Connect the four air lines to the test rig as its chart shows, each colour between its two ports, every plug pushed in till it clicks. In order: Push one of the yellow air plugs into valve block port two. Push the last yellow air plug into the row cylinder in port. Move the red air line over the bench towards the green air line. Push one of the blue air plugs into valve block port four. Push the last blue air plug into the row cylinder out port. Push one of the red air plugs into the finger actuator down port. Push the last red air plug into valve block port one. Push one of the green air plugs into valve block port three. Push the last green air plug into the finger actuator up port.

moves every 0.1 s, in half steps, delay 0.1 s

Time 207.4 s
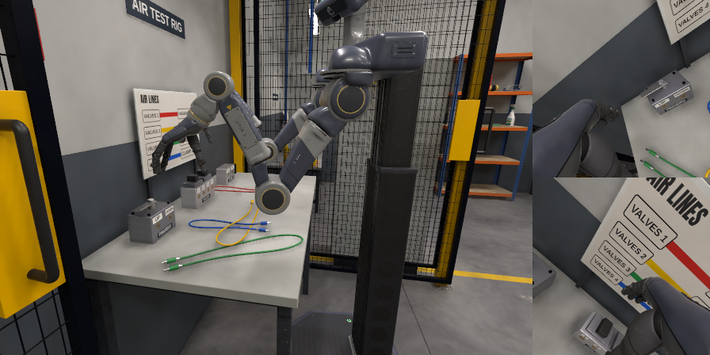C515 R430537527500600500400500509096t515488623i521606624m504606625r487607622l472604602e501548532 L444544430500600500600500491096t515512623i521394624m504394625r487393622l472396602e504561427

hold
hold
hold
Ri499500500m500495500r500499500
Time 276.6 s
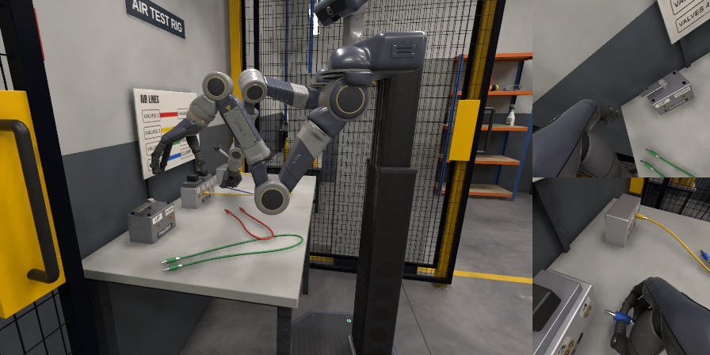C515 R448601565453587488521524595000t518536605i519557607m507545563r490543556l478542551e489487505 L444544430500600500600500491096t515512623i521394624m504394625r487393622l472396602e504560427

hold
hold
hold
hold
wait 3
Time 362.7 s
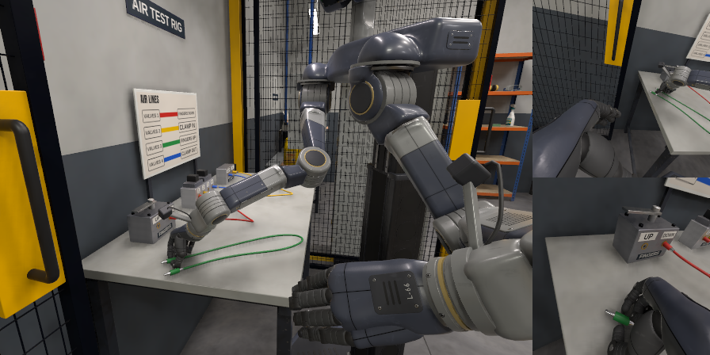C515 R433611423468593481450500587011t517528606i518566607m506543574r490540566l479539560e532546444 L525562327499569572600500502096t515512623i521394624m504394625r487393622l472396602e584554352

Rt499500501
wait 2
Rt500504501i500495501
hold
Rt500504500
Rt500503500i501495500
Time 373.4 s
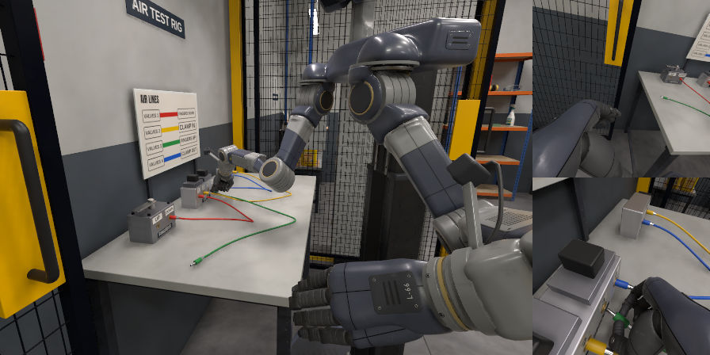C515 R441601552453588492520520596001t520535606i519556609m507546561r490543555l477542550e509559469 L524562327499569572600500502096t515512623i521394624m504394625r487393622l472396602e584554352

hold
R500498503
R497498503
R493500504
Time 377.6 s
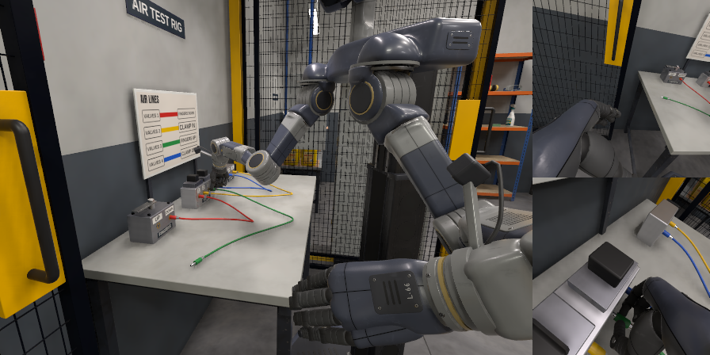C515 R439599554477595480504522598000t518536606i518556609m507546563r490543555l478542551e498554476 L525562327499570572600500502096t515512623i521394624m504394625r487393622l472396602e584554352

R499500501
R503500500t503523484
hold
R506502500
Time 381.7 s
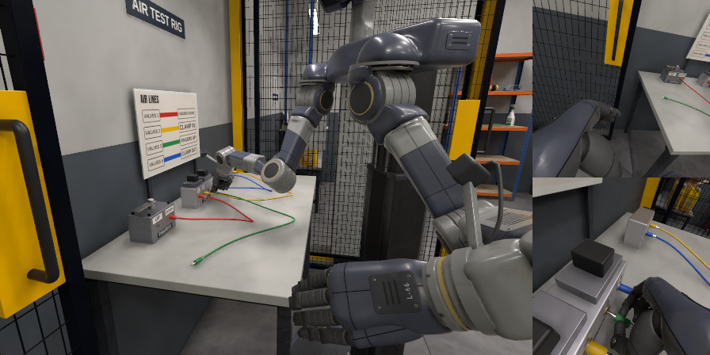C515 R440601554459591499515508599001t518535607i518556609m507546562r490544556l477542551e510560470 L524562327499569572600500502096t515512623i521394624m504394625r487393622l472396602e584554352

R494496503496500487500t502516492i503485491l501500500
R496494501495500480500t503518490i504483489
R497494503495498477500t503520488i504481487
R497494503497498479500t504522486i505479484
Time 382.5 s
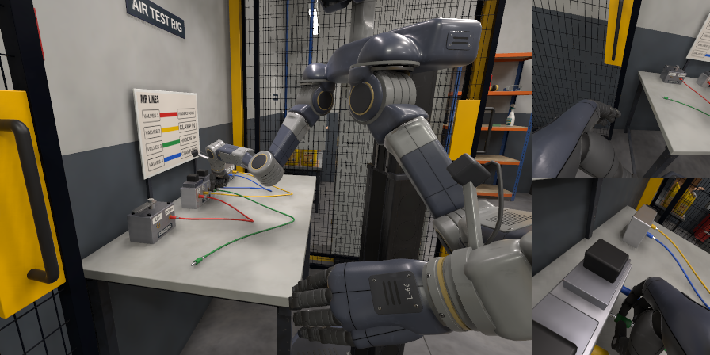C515 R440600554478597495517509598000t516535606i519556609m507546562r490544556l478542551e500554472 L525562327499569572600500502096t515512623i521394624m504394625r487393622l472396602e584554352

hold
R504502499500500506500
R513502496500502511500
R519506497499506520500t504523485i505478483
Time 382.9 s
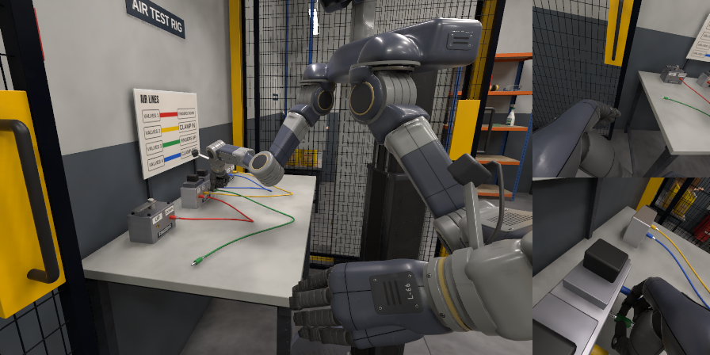C515 R440600554476597495517509598000t517536606i519556609m507546562r490544556l478542551e501555472 L525562327499569572600500502096t515512623i521394624m504394625r487393622l472396602e584554352

R517506498502508528500t503519489i504481487r500500499
R510504499502508526500t502515492i503485491m500500499l500501499
R504502502502506520500t502512493i503487492
hold
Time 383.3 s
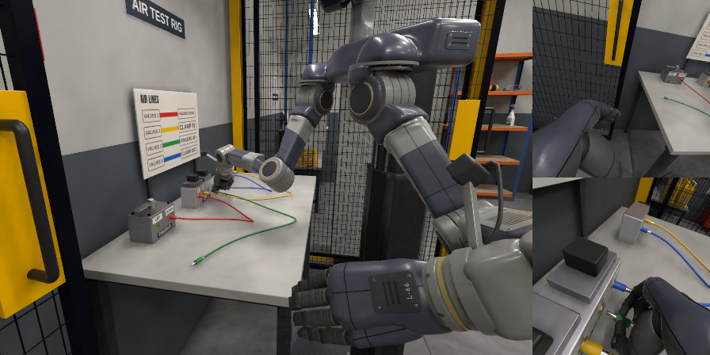C515 R442601553459591497520512597000t517536607i518556609m507546562r490544555l478542550e510559469 L525562327499570572600500502096t515512623i521394624m504394625r487393622l472396602e584554352

R501502501500500503500t502513493m500500501l501500501
hold
hold
R497498506
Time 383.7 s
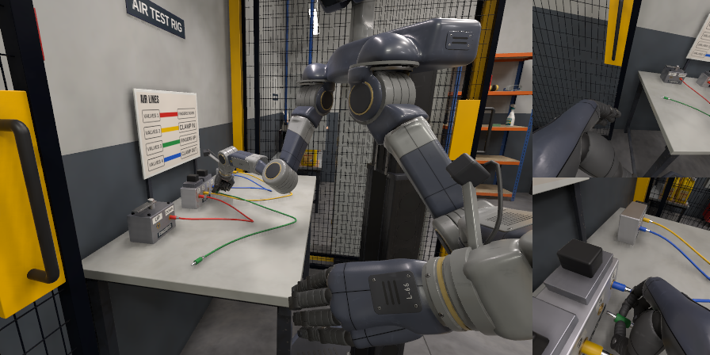C515 R442601553455589498520512597001t517535607i518556609m507546562r490544555l478543550e512560469 L524562327499570572600500502096t515512623i521394624m504394625r487393622l472396602e584554352

R491496505
R488498505
R490500504
R493500504499500499500
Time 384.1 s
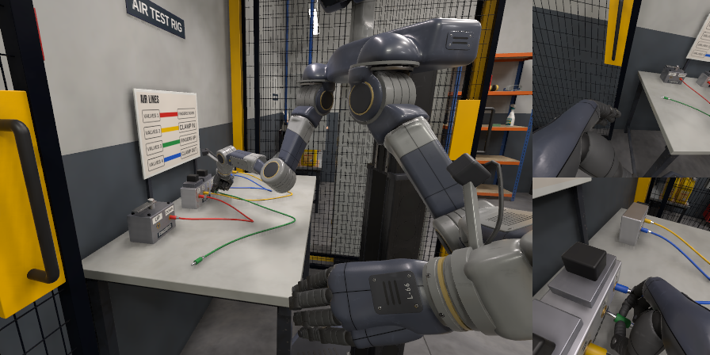C515 R440601553455589498520512597001t517535607i518556609m507546562r490544555l478543551e510559469 L525562327499569572600500502096t515512623i521394624m504394625r487393622l472396602e584554352

R496498504499498496500
R497496503498496489500
R500496503496494484500
R501496504497494481500
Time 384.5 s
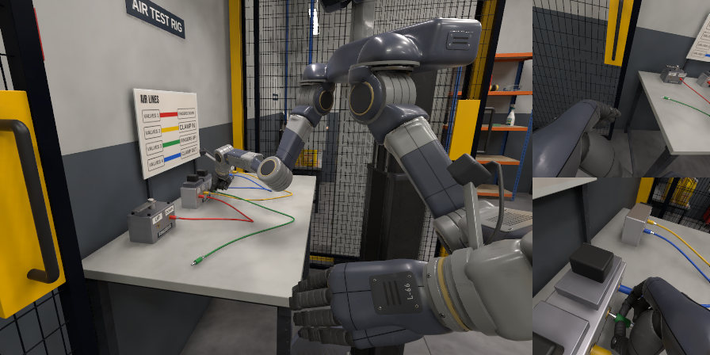C515 R439601554459591497519512597001t517535607i518556609m507546562r490544555l478543551e506558470 L525562327499569572600500502096t515512623i521394624m504394625r487393622l472396602e584554352

R501496504495494483500
R500496503498496489500
hold
R500500503
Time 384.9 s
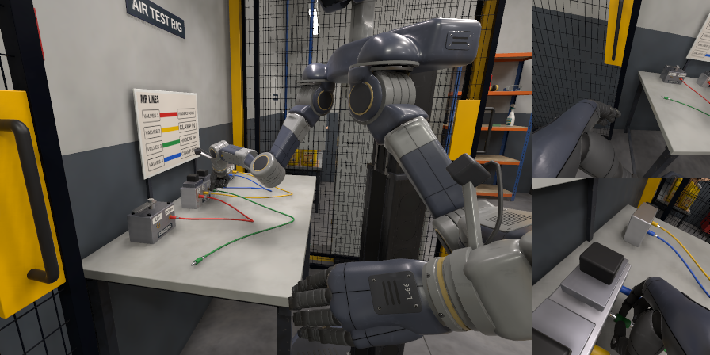C515 R439600554471595493517512598001t517535607i518556609m507546562r490544555l478543551e501555472 L524562327499569572600500502096t515512623i521394624m504394625r487393622l472396602e584554352

hold
hold
R499500501
R496498501
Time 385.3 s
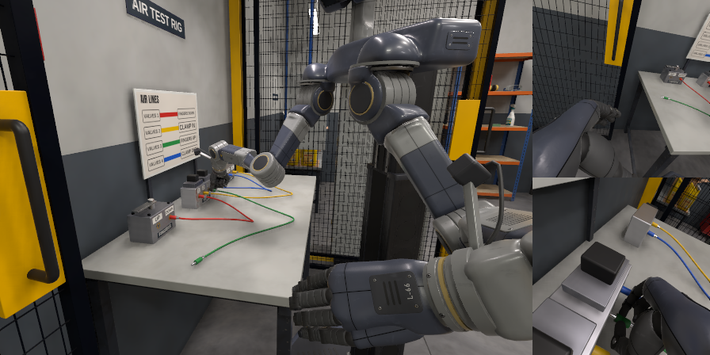C515 R439600554471595493517512598001t517535607i518556609m507546562r490544555l478543551e501555472 L525562327499569572600500502096t515512623i521394624m504394625r487393622l472396602e584554352

R493498504
R493500504t503515491i503485490r500499501l500499500
R493500504t504518490i504483489
Rt504520488i504481487
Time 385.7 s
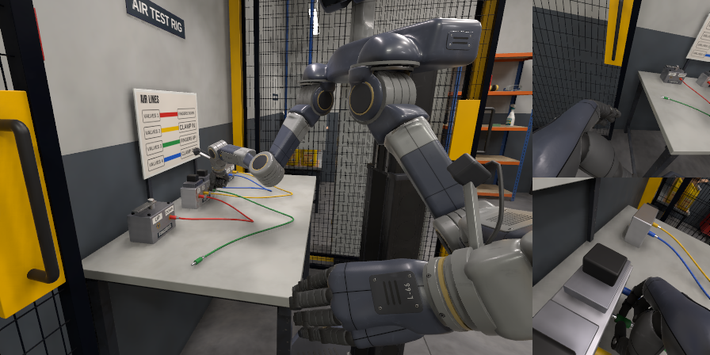C515 R438600554471595493517512598001t517535607i518556609m507546562r490543555l478542551e501555472 L525562327499569572600500502096t515512623i521394624m504394625r487393622l472396602e584554352

R497500503t504522486i505479485
Rt504524484i505478483
Rt505525483i506477482
R496500504
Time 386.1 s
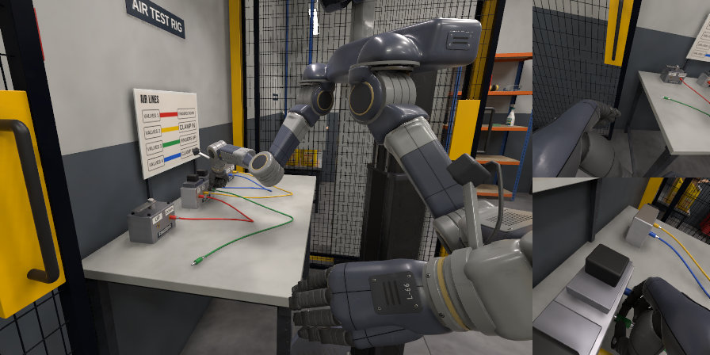C515 R438600554471595493517512598000t517535607i518556609m507546562r490543556l478542551e500554472 L524562327499569572600500502096t515512623i521394624m504394625r487393622l472396602e584554352

R493500504
R488498505
R483500505
R483500505
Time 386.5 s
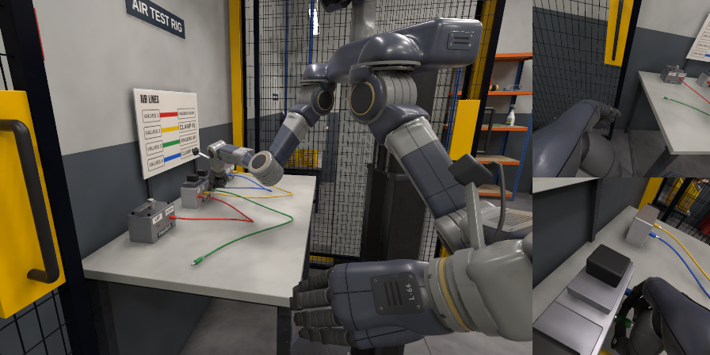C515 R437600554471595493517512598000t517535606i518556609m507546562r490543556l478542551e500554473 L525562327499569572600500502096t515512623i521394624m504394625r487393622l472396602e584554352

R481500506
R479500506
hold
R490502504
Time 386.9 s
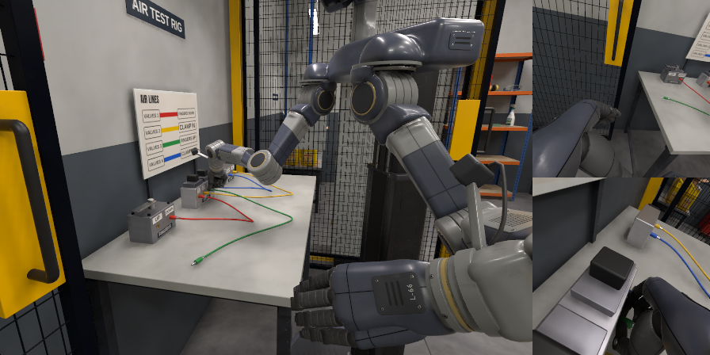C515 R436600555471595493517512598000t515536606i518556609m507546562r490543556l478542551e498553474 L525562326499569572600500502096t515512623i521394624m504394625r487393622l472396602e584554352

R501500501
R508500500
R513500499
Rt503523485i505478483r500501500
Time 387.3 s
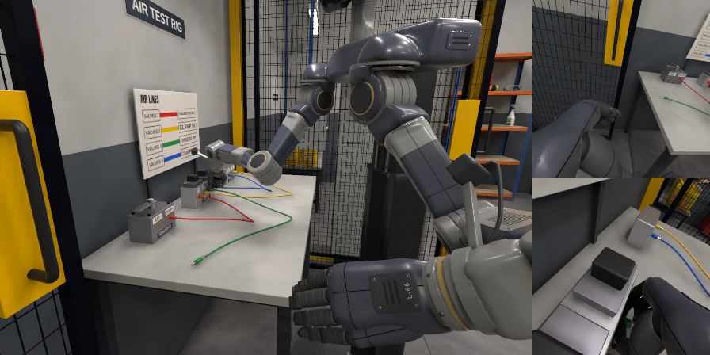C515 R436600555470595493517512598000t517536607i518556609m507546562r490543556l478542551e499554473 L524562327499570572600500502096t515512623i521394624m504394625r487393622l472396602e584554352

Rt502519488i504481487r500501499
R510500502t502521486i505479485
Rt502523484i505477482
Rt502519488i504481487
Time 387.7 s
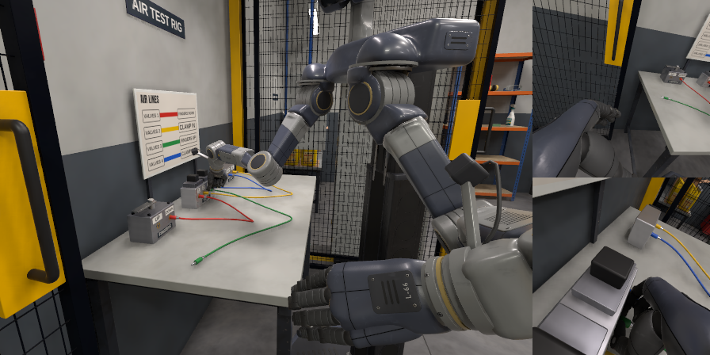C515 R436600554470595493517512598000t518536607i519556609m507546562r490544555l478542551e500554473 L524562327499570572600500502096t515512623i521394624m504394625r487393622l472396602e584554352

R507500502t500507496i501493496
Rt500499500i500501500
R507498502t500498500i500502500
R508494500t500497500i500503500
R510478496t500496501i500504500
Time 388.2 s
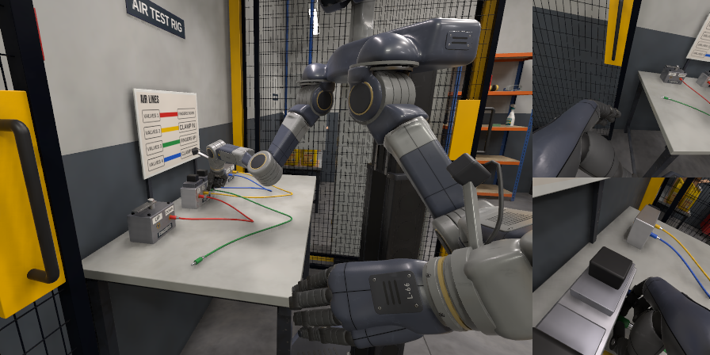C515 R437599554471595493517512598003t518533607i518558609m507546562r490544555l478542550e500554473 L525562327499570572600500502096t515512623i521394624m504394625r487393622l472396602e584554352

R513460488499496501500t499493500i499509499m500499505r500499502l501498502
R521446461500488500500t499496500i499507499m500499506r500498506l501498505
R528440433501480501500i499504499m500500506r500498504
R529450411503472503500t500501499i500500499m500500506r500498506
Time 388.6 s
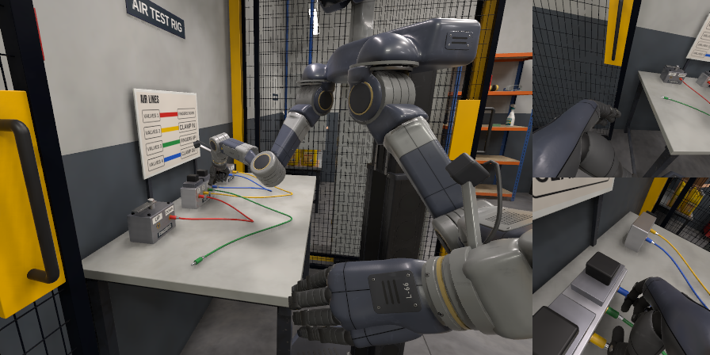C515 R440590548471595492511512599013t517527607i517566608m507545567r490542559l478540554e502554469 L524562327499570572600500502096t515512623i521394624m504394625r487393622l472396602e584554352

R528464398503466503500m500499505r500499505l500501503e583516454
R524478391503462503500m500499504r500499505l500500503
R520486386501462501500r500500502
R519490382501462501500r500500501
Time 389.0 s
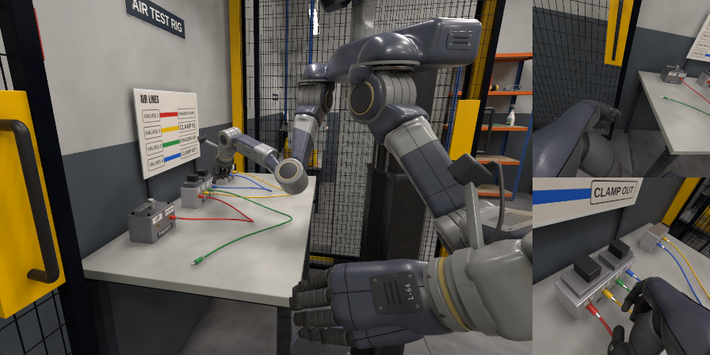C515 R446583525471595487485509598011t517528606i518566608m507544573r490540565l478540558e520557459 L525562327499570572600500502096t515512623i521394624m504394625r487393622l472396602e584554352

R519494379501462501500r500500501l501500501
R519496379501462504500
R518498380501460504500m500500501e582506503
R515504380500460503500l500500501
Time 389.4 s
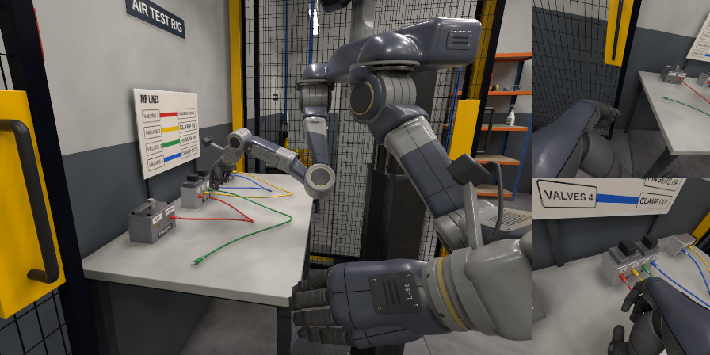C515 R450581498473594481458506590011t517528606i518566608m507544574r490540566l479539559e541561458 L524562327499569572600500502096t515512623i521394624m504394625r487393622l472396602e584554352

R512508380500462503500
R511512382500462503500
R512512383498462504500
R512516386498462504500
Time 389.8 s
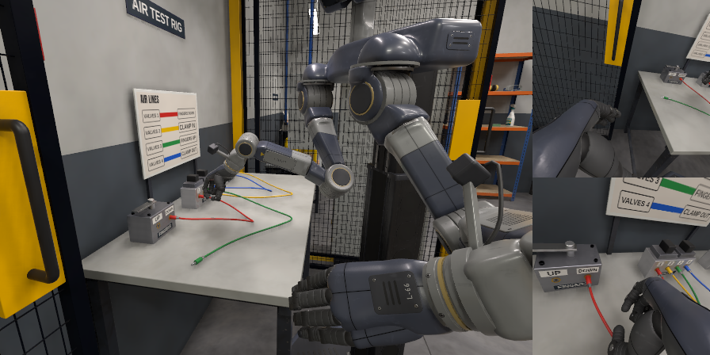C515 R452583471477594474433504574011t517528606i518566608m507544574r490540566l479539560e555562461 L524562327499569572600500502096t515512623i521394624m504394625r487393622l472396602e584554352

R512520389500464506500
R510526390498466504500
R506530391498468504500
R500540400498472504500e500498497
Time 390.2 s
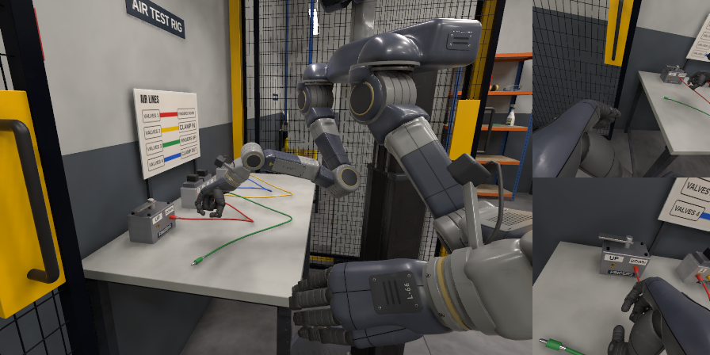C515 R455588446482593469416502554011t517528606i518566608m507544574r490540566l479539560e560563465 L525562327499570572600500502096t515512623i521394624m504394625r487393622l472396602e584554352

R498550415497476503500
R498548442499486501500
R498540472499494501500
R499520490499498501500
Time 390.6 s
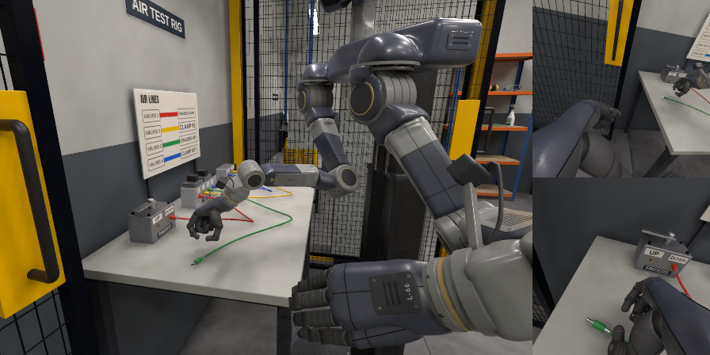C515 R454598429485593466409501541011t517528606i518566608m507544574r490540566l479539560e559563464 L524562327499570572600500502096t515512623i521394624m504394625r487393622l472396602e584554352

R500506500
hold
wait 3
R501498504
hold
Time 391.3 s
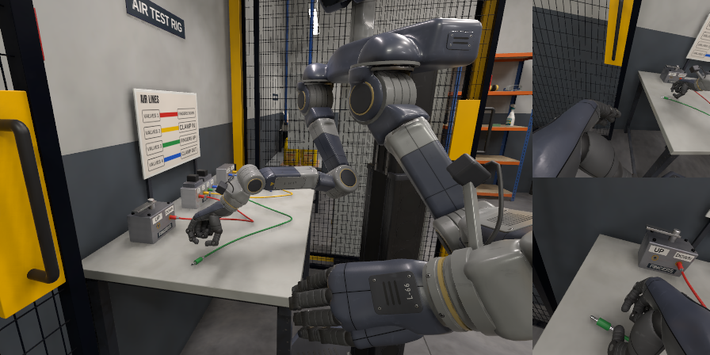C515 R454600428485593465408500540011t517528606i518566608m507544574r490540566l479539560e559563465 L524562327499569572600500502096t515512623i521394624m504394625r487393622l472396602e584554352

R500498503
hold
R501498501
hold
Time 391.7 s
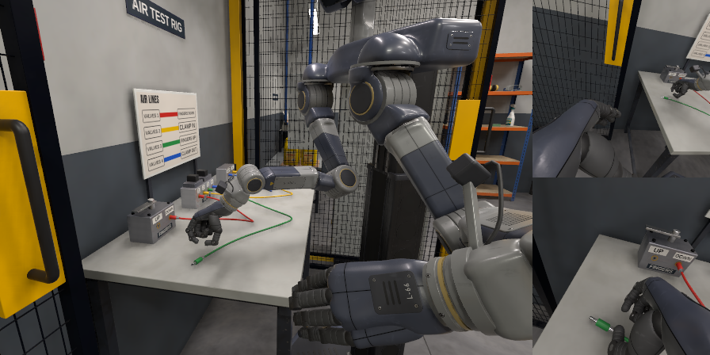C515 R454600428485593466409500540011t517528606i518566608m507544574r490540566l479539560e559563465 L524562327499569572600500502096t515512623i521394624m504394625r487393622l472396602e584554352

R502510496500506500500
R498530483500514500500
R497538476501514501500
R497536479
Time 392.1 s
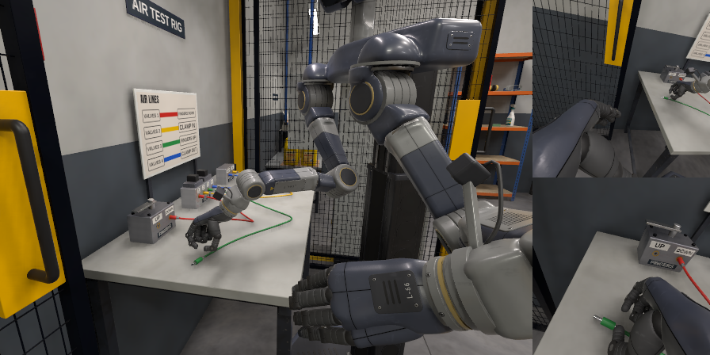C515 R453604425483593467411500546011t517528606i518566608m507544574r490540566l479539560e558562463 L525562327499570572600500502096t515512623i521394624m504394625r487393622l472396602e584554352

R496528487500502500500
R499520496
R501514501
R503510503
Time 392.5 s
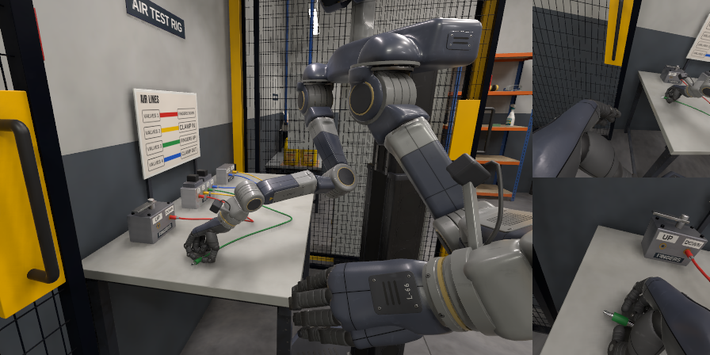C515 R453610423482593467412500548011t517528606i518566608m507544574r490540566l479539560e557562461 L524562327499570572600500502096t515512623i521394624m504394625r487393622l472396602e584554352

R503506503
hold
hold
R500502503t500499501
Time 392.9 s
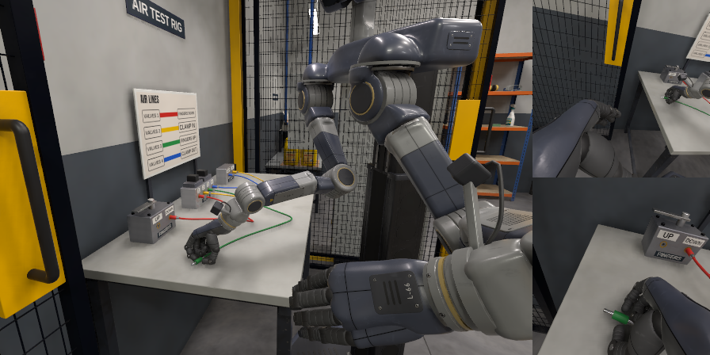C515 R453611423482593467412500548011t518529606i518566607m507544574r490540566l479539560e557562462 L525562327499569572600500502096t515512623i521394624m504394625r487393622l472396602e584554352

R499502501t500504501i500496501
R496502501
Ri500495500
Rt500503500i501495500
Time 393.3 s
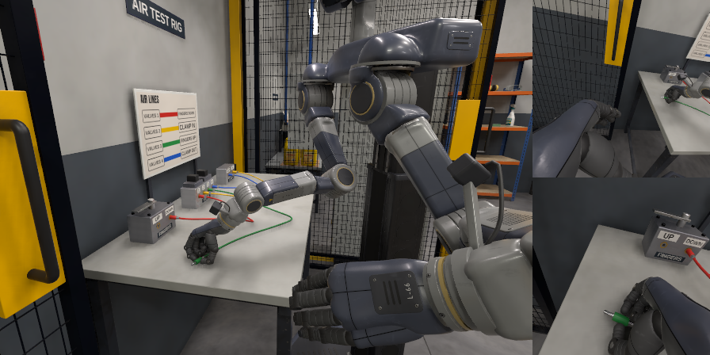C515 R452611423482593467412500548006t518532606i518562608m507544574r490540566l479539560e556562461 L525562327499569572600500502096t515512623i521394624m504394625r487393622l472396602e584554352

Ri501495500
Ri501495500
Rt500502498i500497498m500500499
Rt501511494i502489493m500500497r500500497l500500498
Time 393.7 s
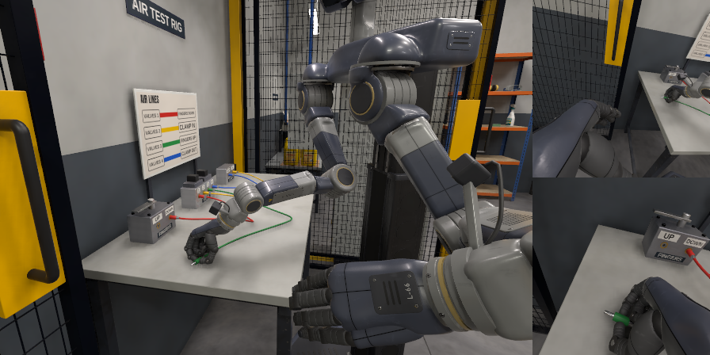C515 R452611423482593467412500548002t518533606i519558608m507544574r490540566l479539560e556562461 L525562327499570572600500502096t515512623i521394624m504394625r487393622l472396602e584554352

Rt502520488i504482487
R500494503m500500497r500500497l501500497
R500482506500502500500t502517492i503485492m500500497r500500497
R497470511499510499500t501512495i502489495m500500497r500500497l501501498
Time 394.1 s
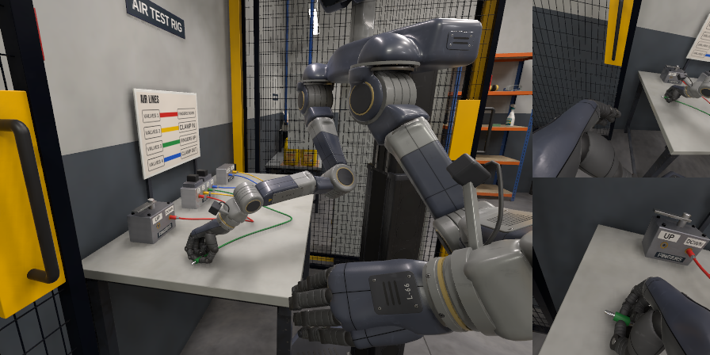C515 R452611423482593468412500548000t518535605i519556606m507544571r490540563l479540557e556562461 L524562327499569572600500502096t515512623i521394624m504394625r487393622l472396602e584554352

R492462518497520497500t501509496i502491496m500500497r500500497l501501498
R488462525494530497500i502490495m500500497r500500497l500500498
R482466530493538495500m500500497l500500498
R479476536493542495500t501510495m500500497r500501497l500500498
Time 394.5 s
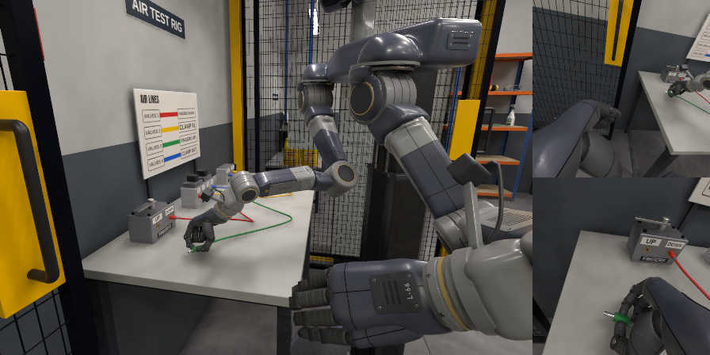C515 R449603427479592468422504563000t518535606i519556608m507544567r490540560l479540554e555559457 L525562327499570572600500502096t515512623i521394624m504394625r487393622l472396602e584554352

R476482536493544495500
R476488536492546497500m500501497l500501498
R476492539492546497500
R476494539493544498500t502510495r499501499
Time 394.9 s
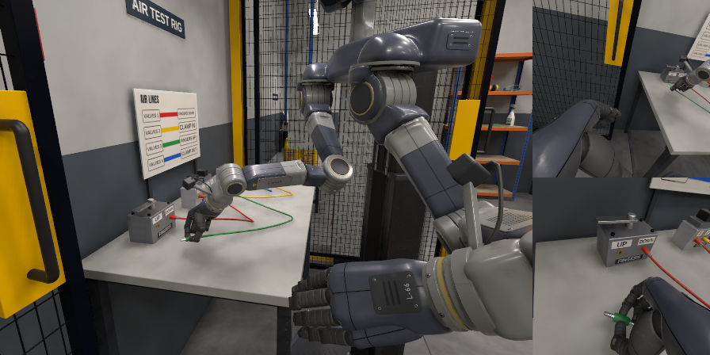C515 R443600435471591471448510585001t517535606i519556608m507545563r490541557l479541552e550553449 L524562327499570572600500502096t515512623i521394624m504394625r487393622l472396602e584554352

R476494539492544500500
R474496537490546501500
R473498538492546500500r500502499l500501499
R469498540493544501500
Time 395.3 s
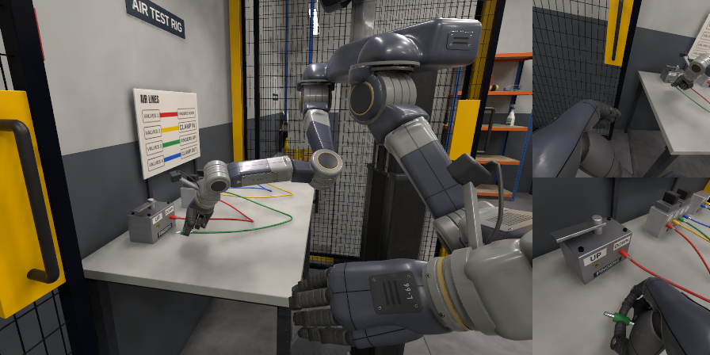C515 R437599443463590477480517596001t517535606i519556608m507545563r490542556l478541551e541548444 L524562327499570572600500502096t515512623i521394624m504394625r487393622l472396602e584554352

R466500540491544502500
R465504535491540502500
R462506532493536501500
R464508525494526503500
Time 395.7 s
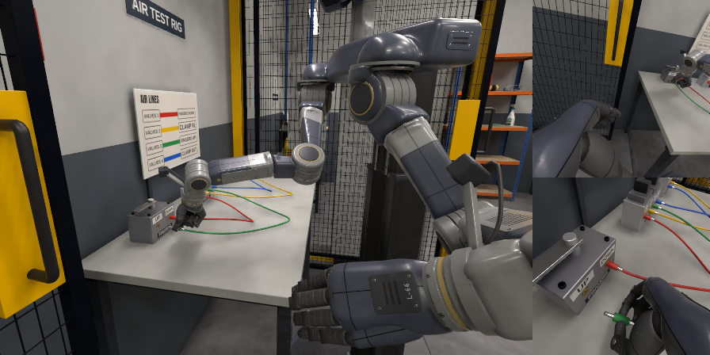C515 R429600451455588485511522597001t517535606i519556608m507545563r490543556l478542551e529544442 L524562327499570572600500502096t515512623i521394624m504394625r487393622l472396602e584554352

R471512519497514503500
R481510512499506501500
hold
hold
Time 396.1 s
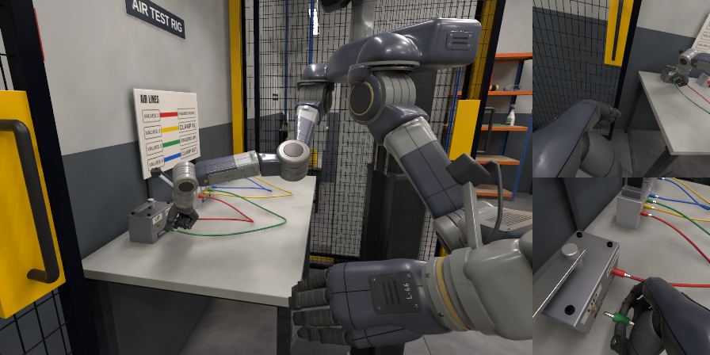C515 R423602455453587488520524595001t517535606i519556608m507545563r490543556l478542551e519541444 L524562327499570572600500502096t515512623i521394624m504394625r487393622l472396602e584554352

hold
R501500501
hold
hold
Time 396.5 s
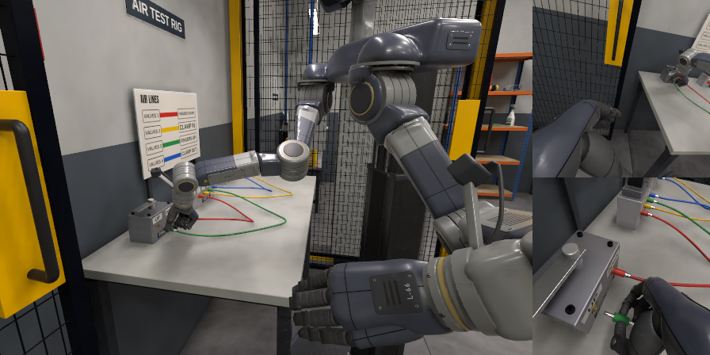C515 R423602454453587487520525595001t517535606i519556608m507545563r490543556l478542551e519541444 L525562327499569572600500502096t515512623i521394624m504394625r487393622l472396602e584554352

hold
hold
R501498501500502500500
hold
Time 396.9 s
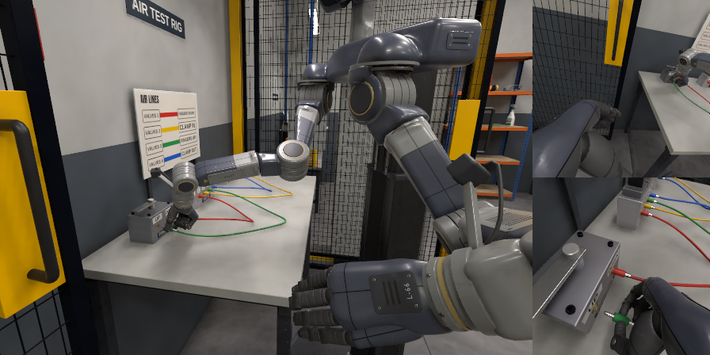C515 R423602455453587487520524595001t517535606i519556608m507545563r490543556l478542551e519541444 L524562327499570572600500502096t515512623i521394624m504394625r487393622l472396602e584554352

hold
hold
hold
hold
